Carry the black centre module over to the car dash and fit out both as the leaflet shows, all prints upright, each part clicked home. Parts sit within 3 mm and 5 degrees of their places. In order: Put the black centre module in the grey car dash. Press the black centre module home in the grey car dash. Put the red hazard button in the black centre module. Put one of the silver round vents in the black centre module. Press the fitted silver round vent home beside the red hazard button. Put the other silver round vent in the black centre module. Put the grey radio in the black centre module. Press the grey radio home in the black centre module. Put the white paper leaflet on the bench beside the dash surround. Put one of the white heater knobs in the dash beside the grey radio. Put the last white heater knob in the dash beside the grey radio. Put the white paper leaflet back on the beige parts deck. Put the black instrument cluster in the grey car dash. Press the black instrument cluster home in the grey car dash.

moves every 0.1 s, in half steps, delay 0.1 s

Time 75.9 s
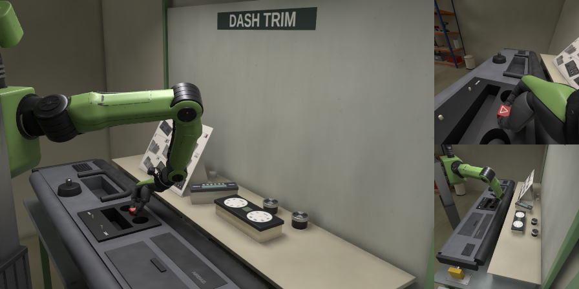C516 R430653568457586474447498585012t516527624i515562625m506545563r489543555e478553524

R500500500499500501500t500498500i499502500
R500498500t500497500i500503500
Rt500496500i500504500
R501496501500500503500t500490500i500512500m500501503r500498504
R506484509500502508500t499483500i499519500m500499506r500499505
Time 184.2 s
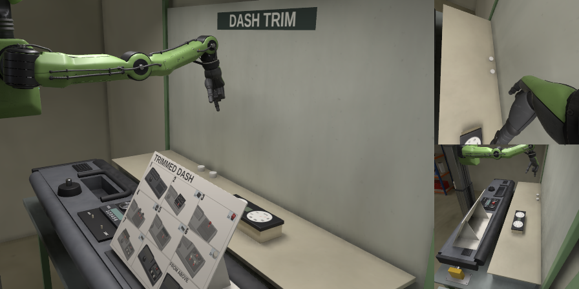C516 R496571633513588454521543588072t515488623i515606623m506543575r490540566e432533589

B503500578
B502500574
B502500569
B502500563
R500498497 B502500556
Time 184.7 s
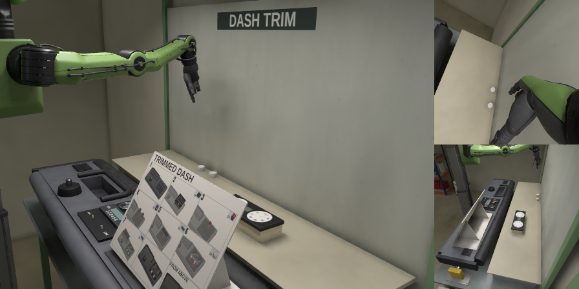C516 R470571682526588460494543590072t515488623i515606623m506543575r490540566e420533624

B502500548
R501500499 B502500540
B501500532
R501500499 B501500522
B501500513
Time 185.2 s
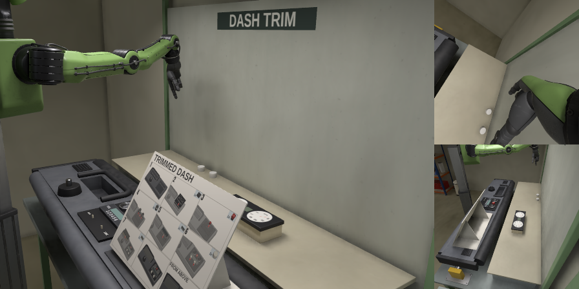C516 R455571701531588463482543588072t515488623i515606623m506543575r490540566e413533636

R503498497
R501500499
hold
hold
hold
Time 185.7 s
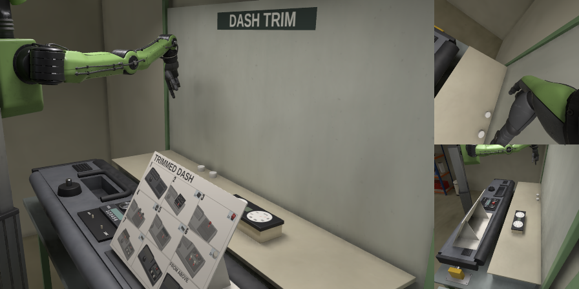C516 R453571703532588464481543588072t515488623i515606623m506543575r490540566e412533638

hold
hold
hold
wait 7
R501500499500502500500t500503501i500498501
R506508497501508501500t500514501i500484502
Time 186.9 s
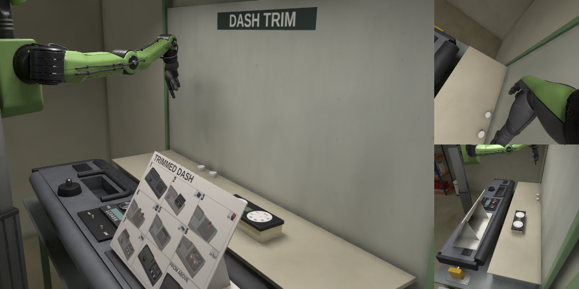C516 R453571703532588464481543588071t515488623i515606624m506543575r490540566e412533638

R513516496504514501500t500516501i500482502
R518524493506522503500
R524530490508530503500t500511500i500490500
R527534491508534503500t500505500i500496500
R527536491510536504500t501518499i501483499m500500498r500500498
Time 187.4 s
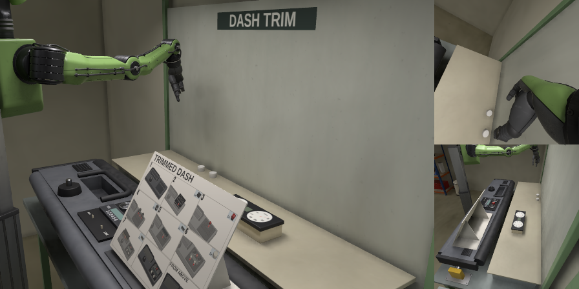C516 R457577701523590463498539592042t515507624i515585626m506543575r490540566e414539637

R528536489511536503500t500505500i500496500m500501500r501500500
R527538488511534503500t500505500i500495500
R528538486511534503500t499496500i499505500r500500501
R528536486513536502500
R527536485513534502500t500498500
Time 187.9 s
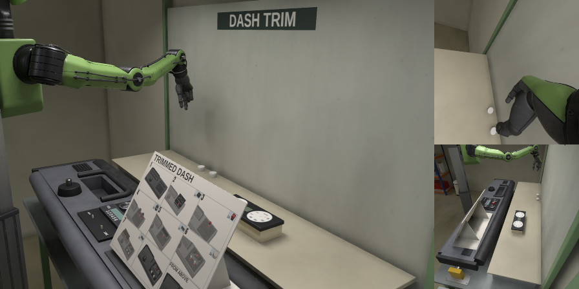C516 R465588698507594468531529591033t515514624i515579625m506544574r490540566e418551632

R527536485513534502500
R527538485513534502500
R527538485513534502500
R527538485514534500500
R527538485517534500500
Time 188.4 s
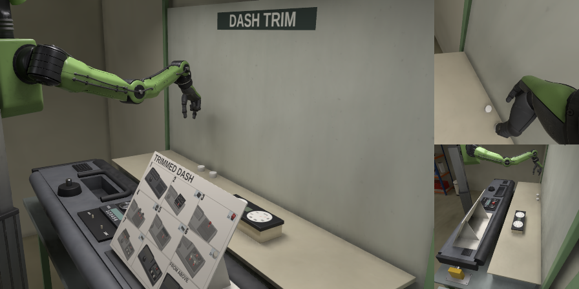C516 R472598695497598479558519580034t515513624i515580625m506544574r490540566e420562626

R526538481517534500500
R526536481516534502500
R526538481517532500500
R526538481518532499500
R524540479520532500500
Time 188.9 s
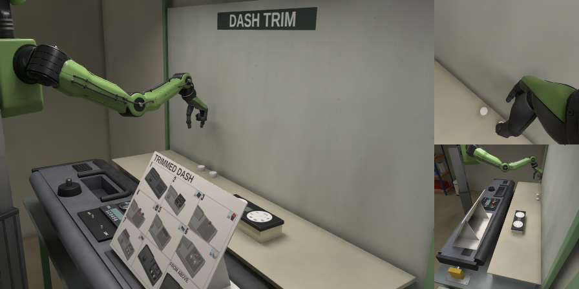C516 R478607691493600495578509562034t515513624i515580625m506544574r490540566e421571620

R523538478520530500500
R524538476520530500500
R524538476523530500500
R523538475524530499500
R523538472524528499500
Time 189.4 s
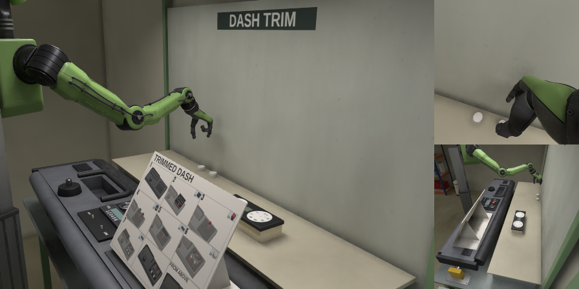C516 R484618686494598516592499538034t515513624i515580625m506544574r490540566e421582610

R520536472525526500500
R520536472525526500500
R520538469527526502500
R520538469528524500500
R519536468528522500500
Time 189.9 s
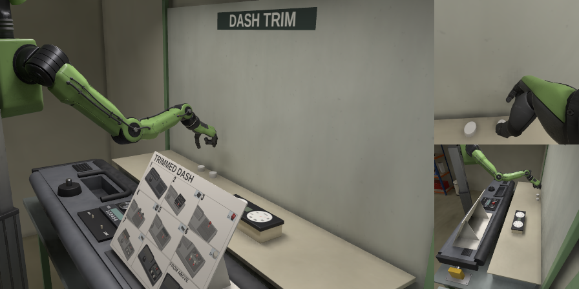C516 R491628678501590543599494511034t515513624i515580625m506544574r490540566e420593596

R517534466530522502500
R516534465530520505500
R515530466528518503500
R510524473523514503500
R509516480517510503500
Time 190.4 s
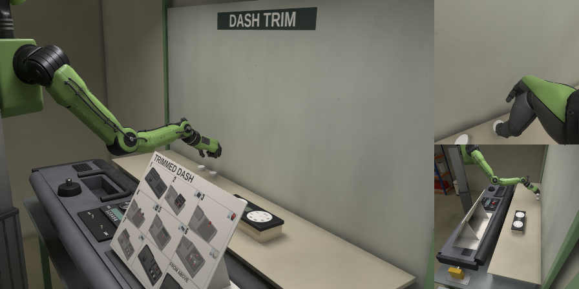C516 R495636671508578562600496494034t515513624i515580625m506544574r490540566e419598587

R504508490
hold
R500500500500500500500
hold
R500502500
R500510500e500512500
R499526501e500528500
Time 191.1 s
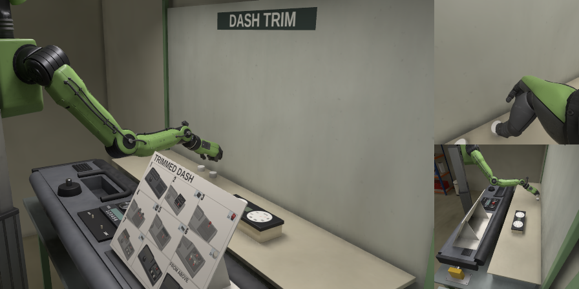C516 R496637669509575566599497490034t515513624i515580625m506544574r490540566e419599584

R499538501e499540499
R500540500e499540499
R500530500e500532500
R500514500
hold
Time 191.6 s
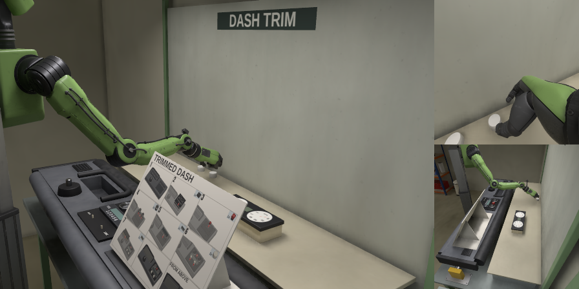C516 R496646669509575566599497490034t515513624i515580625m506544574r490540566e418607584

hold
hold
hold
R503512511
R505522523501498501500
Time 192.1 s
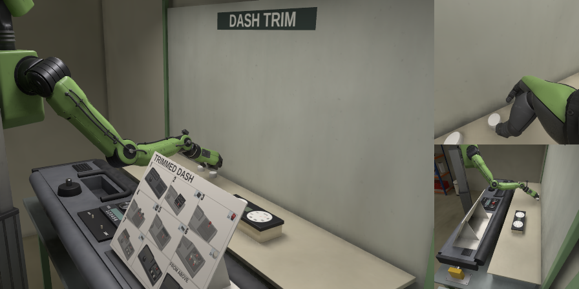C516 R496647670508575566599497490034t515513624i515580625m506544574r490540566e419607585

R505528528501498501500
R505530526501498501500
R504530524501498501500
R504528518499498501500
R504526516499498501500
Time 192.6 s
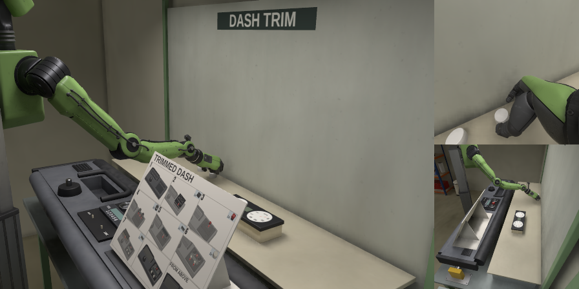C516 R497655677505574567600499493034t515513624i515580625m506544574r490540566e420602595

R501522513
R500514508
R501506504500500500500
R501502501
hold
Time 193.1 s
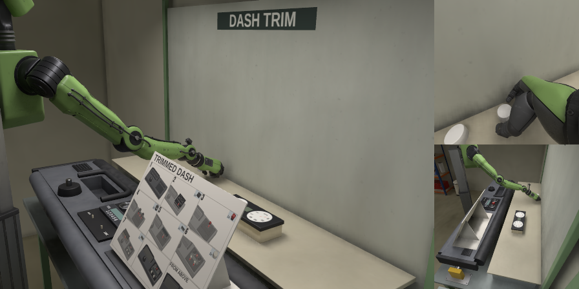C516 R497659679504574567600500494034t515513624i515580625m506544574r490540566e421599600

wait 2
Rt500509500i500492500
Rt500513500i500488500
Rt500512500i500488500
Ri500492500
Rt501504499i501494499m500500499r500500499
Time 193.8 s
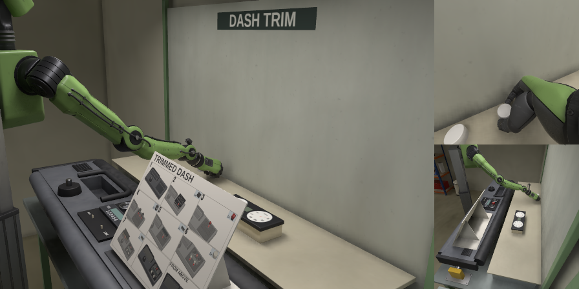C516 R497658679504574567600500494018t515524625i515571626m506544574r490540566e421599600

Rt501511497i502487496m500500497r500500497
Rt502519495i503481494
Rt501519495m500500497r500500497
R499492501t501521495i502482495m500500497r500500497
R497478500m500500497
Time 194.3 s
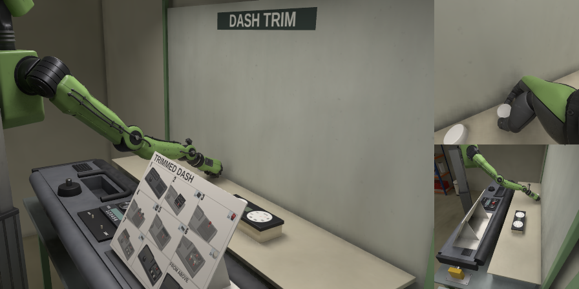C516 R497658679504574567600500494017t515524624i516568625m506544571r490540562e421599600

R496464496501500499500t502520494m500500497r500500497
R490454490501502499500i502481494m500500497
R479450481m500500497r500501497
R465450473500502500500
R457452464499502501500m500500497r500501498
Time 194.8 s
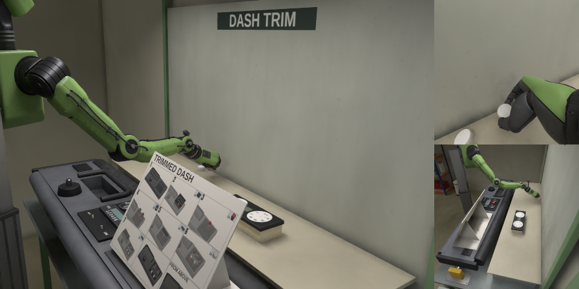C516 R493646675506574567600499492016t515525624i516569625m506544566r490541558e418607588

R451454461500502500500
R452460463501502501500
R461470471m500501499r500501499
R475480483500500500500
R486492494
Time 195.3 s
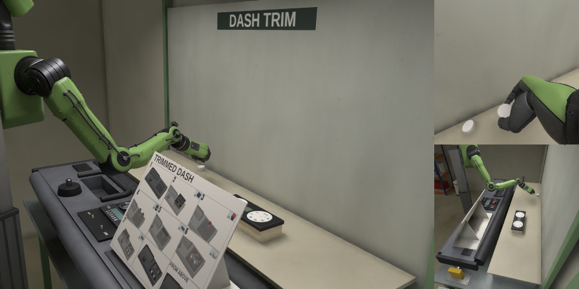C516 R483637666507574567600499490017t515525624i515569625m506545563r490542556e415612576

hold
hold
hold
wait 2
R501500501
hold
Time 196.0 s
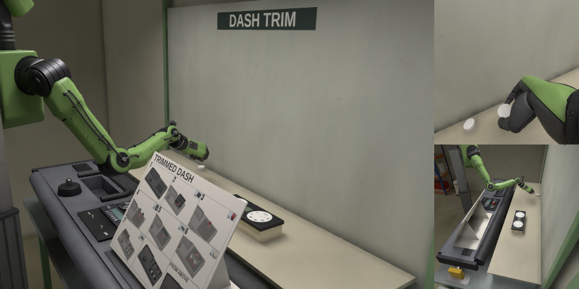C516 R483637666507574567600499490017t515525624i515569625m506545563r490542556e414612574

hold
hold
B497500496
B488500483
R499498499 B476501465
R497496491 B465502448
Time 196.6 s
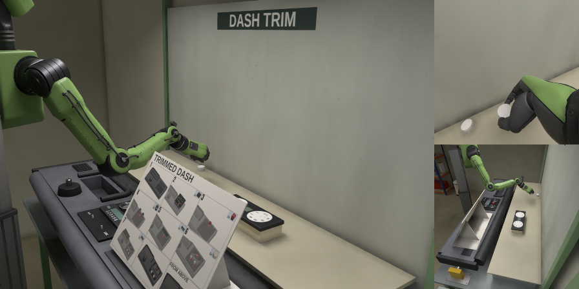C516 R484637660509575566599499487017t515525624i515569625m506545563r490542556e412612566

R496494487 B458502439
R497496491 B456502437
B458502439
B465502448
B474501463
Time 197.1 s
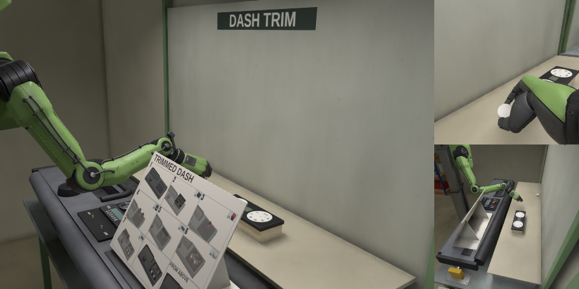C516 R487636603524574563594499466017t515525624i515569625m506545563r490542556e396612528

R503500506 B487501482
hold
R504504510
hold
hold
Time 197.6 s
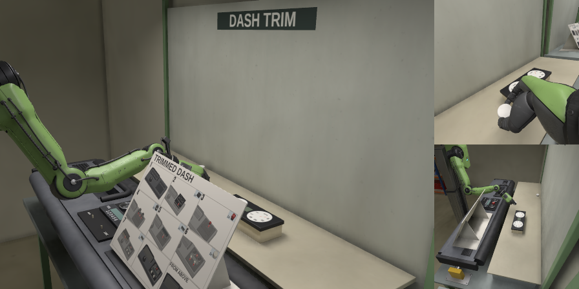C516 R486637592526574562592499461017t515525624i515569625m506545563r490542556e393612524

hold
Rt503519495r500501500
hold
hold
hold
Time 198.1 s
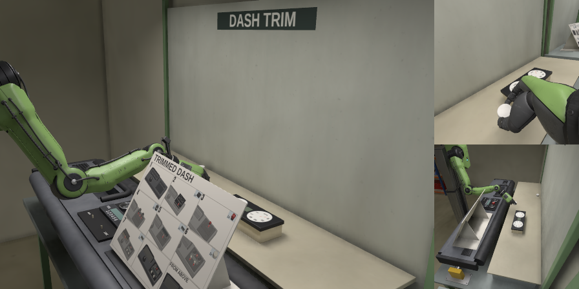C516 R486637591526574562592499461017t516525624i515569625m506545563r490543556e393612524

R479502493500498500500 B500500500
R458504485501496499500
R437508478501496499500
R423508472501494499500
R413510470501492499500
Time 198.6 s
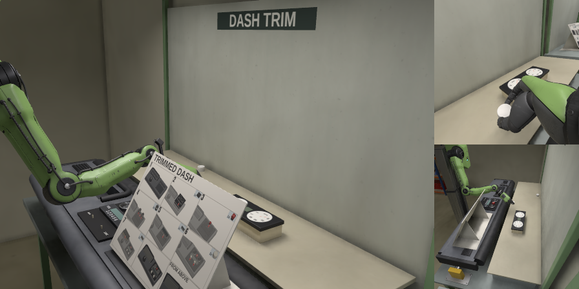C516 R476638588525574563593499464017t516525624i515568625m506545563r490543556e386616514

R407510470501490499500
R404508470501488499500
R404506470501486499500
R404504470501484499500
R404504470501482499500
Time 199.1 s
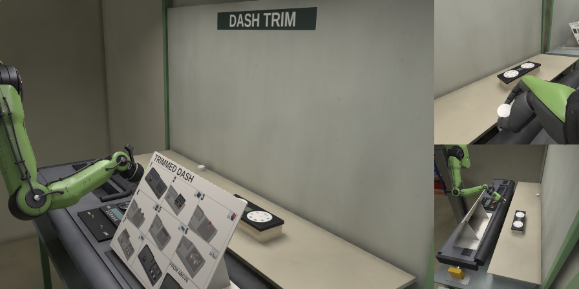C516 R452639579519573566597498474017t516525624i515568625m506545563r490543556e372615493

R404504470501478499500
R404502470501476499500
R403502469499474499500
R404504467499470499500t500520495
R406506466499468501500
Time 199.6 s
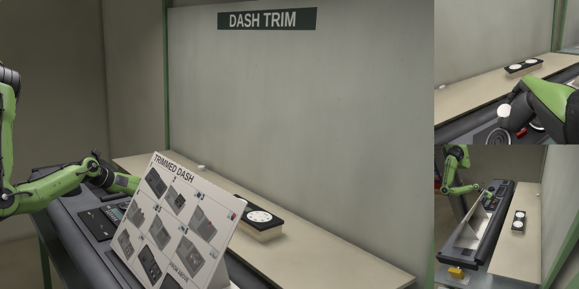C516 R426639571506572569600497495017t516525624i515568625m506545563r490543556e362604472

R410510465499466501500
R419514465497468503500
R428518466497472503500
R444520471499480504500
R458518474499486504500
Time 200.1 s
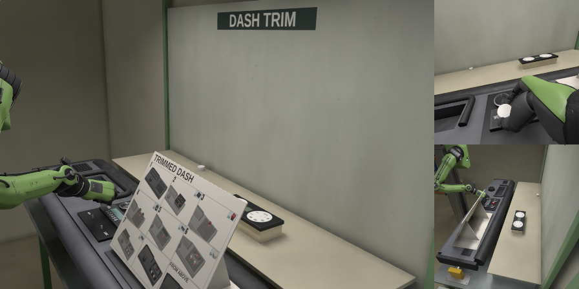C516 R404643563486574566597498522017t515525624i515568625m506545563r490543556e359589458

R472512483499492504500
R485508490499496501500
R492504494
R497502497500498500500
hold
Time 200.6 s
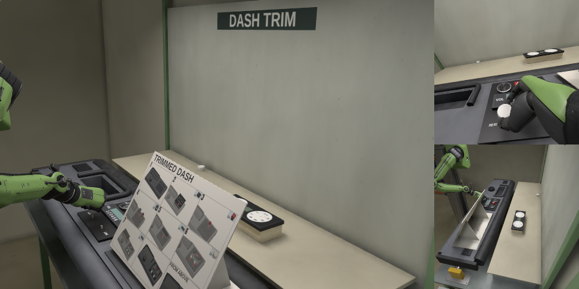C516 R398646559481574564596501528017t515525624i515568625m506545563r490543556e358586456

hold
hold
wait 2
R499500499t502520494
R499504496500498500500
R499508493501496501500
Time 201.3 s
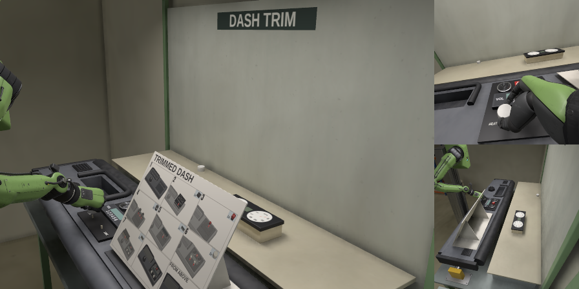C516 R398646558480574564596501529017t515525624i515568625m506545563r490543556e359585456

R499508493
R499510496500502500500
R499510501500506500500
R499510501500506500500
R499510501500506500500
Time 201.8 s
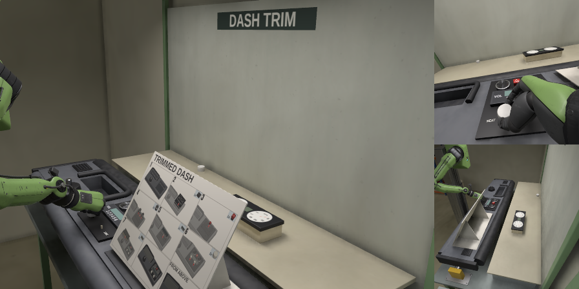C516 R398648558481573565596501527017t515525624i515569625m506545563r490543556e357586456

R500510500
R500510500500504500500
R500510500500504500500
R499508501500504500500
hold
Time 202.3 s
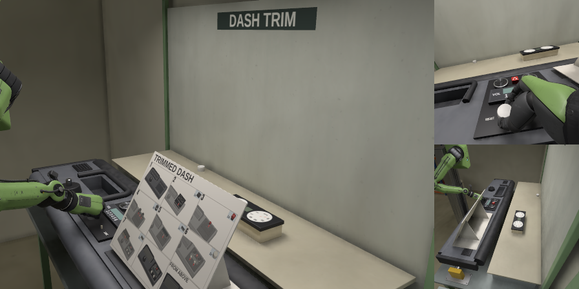C516 R397651558484573566597500523017t515525624i515569625m506545563r490543556e351590458

hold
hold
R500504500
R500508500499500499500
R499512499499502499500
R500514497
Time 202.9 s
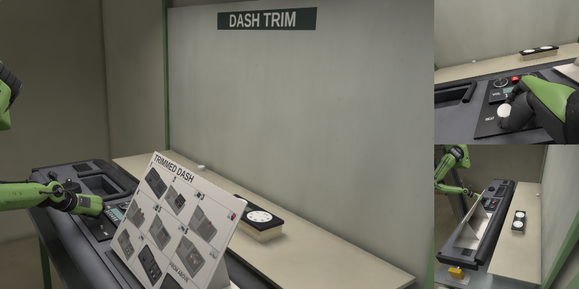C516 R397652558485573566597499523017t516525624i516568625m506545563r490543556e349591459

R500518497499502499500
R500520497499502499500
R503500503500500500500
hold
hold
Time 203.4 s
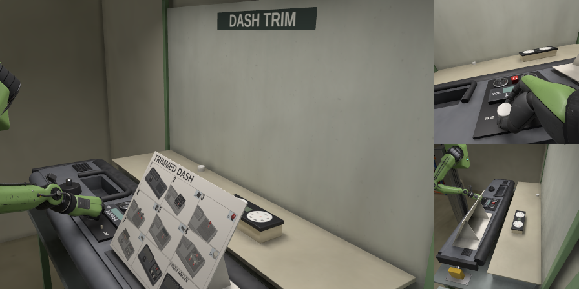C516 R397652558486573567598498522017t517525624i516568625m506545563r490543556e348592460

hold
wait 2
Rt501519495i502483495
Rt500509498i501492498
Rt500499500i501500500
R500500500t500499500i500502500
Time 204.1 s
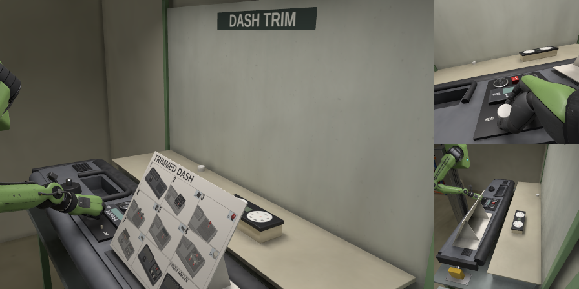C516 R398652558486573567598499522018t516523624i515568624m506545563r490543556e349592460

Rt500498500i500503500e501498499
R499498501t500497500i500504500e506500497
R499496501499498501500t500495500i500505500m500499503r500499503e513500493
R501480501497494500500i500505501m500500506r500499505e533486485
R506464506494488497500t499498501m500500506r500499505
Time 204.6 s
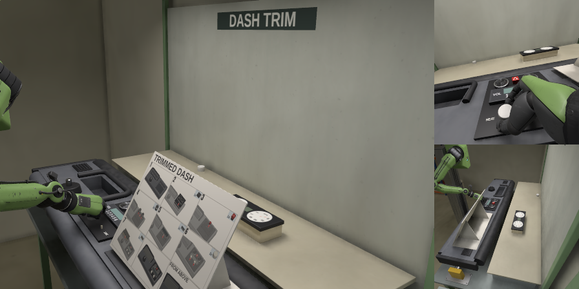C516 R398650558484574566597499524027t516517624i515574625m506544566r490542559e352590458

R527452516492488491500t499499500i500502500m500500506r500499505
R548448526492492489500t499500500i500501500m500499505r500499504
R570458529495502486500m500499504r500498504
R584474527499512484500
R590486524503518486500
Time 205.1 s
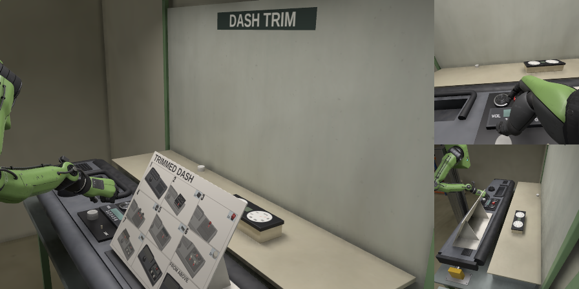C516 R410640563489579561596492528029t515517624i515577625m506544573r490540565e367586458

R592492523504520487500m500500501
R592496523503522489500
R594498523504524490500
R594500523504524493500
R594500523503524494500
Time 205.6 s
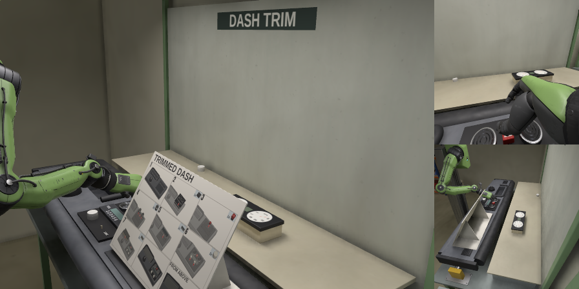C516 R438638569510576564598482506029t515517624i515577625m506544574r490540566e373600472

R592500523504524496500
R587500521504522499500
R570500518501518499500
R551498512500512500500
R528496506
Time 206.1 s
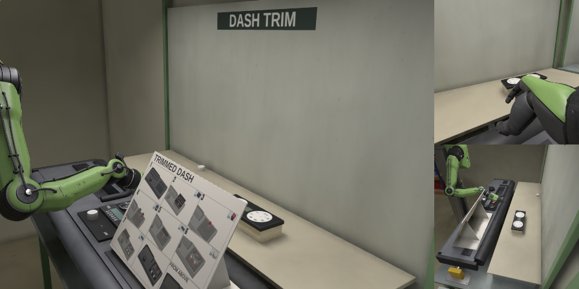C516 R458639574522575563597480489029t515517624i515577625m506544574r490540566e377609487

R511496500500502500500
R503498500
hold
R501500501500500500500 B501500501
B506500509
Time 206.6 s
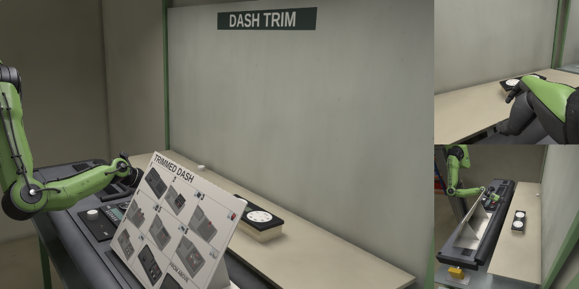C516 R459638574523575563597480488029t515517624i515577625m506544574r490540566e378610488

B515500525
R501502504 B525501542
R503504509 B533502556
B538502564
R500500506 B540502566
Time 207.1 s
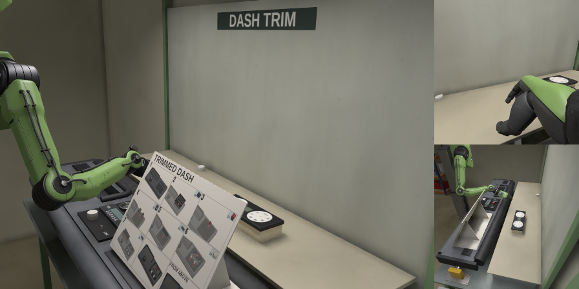C516 R462638609512575566598480504029t515517624i515577625m506544574r490540566e396610511

B539502564
B534502557
B526501543
R499498496 B516501526
hold
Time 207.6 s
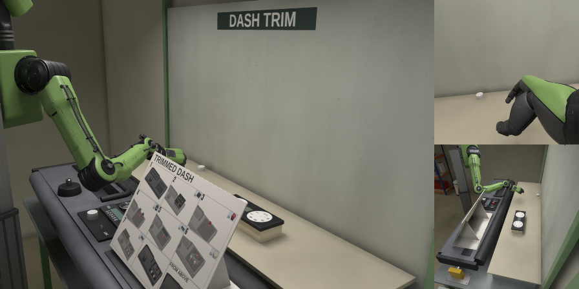C516 R459639648501575566596480521029t515517624i515577625m506544574r490540566e410610538

R499496490
hold
hold
hold
hold
